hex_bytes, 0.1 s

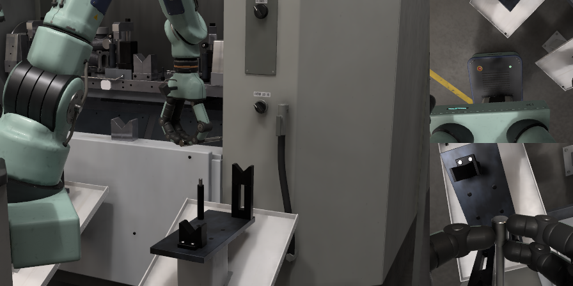R -69 329 1524, 0 100 0, -71 0 70, 8, tips 0 -18 159, 15 14 160, -15 13 160. L -590 18 1474, 0 100 0, 94 0 34, 152, tips 0 92 177, 15 -91 178, -15 -91 178. Camera 556, 0 21 98, 100 -1 0

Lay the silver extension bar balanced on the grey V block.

7F283B7FE7E97FF7F2FFF800800800800800800800800800800800800800800800000800800800800800800800800800
